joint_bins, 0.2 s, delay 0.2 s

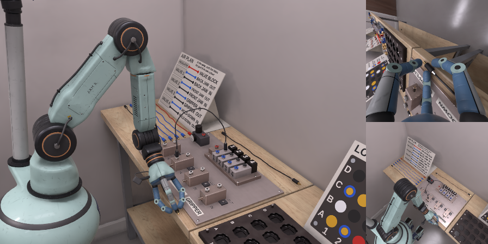R joints 12 29 144 -97 49 22, 230 -253 10, -8 -77 -63, 41 55 -73, 23, tips 0 -20 147, 17 9 146, -17 9 146. Torso joints 255. Camera -279 -1015 755, 53 73 -44, 81 -59 -2

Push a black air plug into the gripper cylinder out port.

128 128 128 128 128 128 3 128 128 128 128 128 128 128 129 128 128
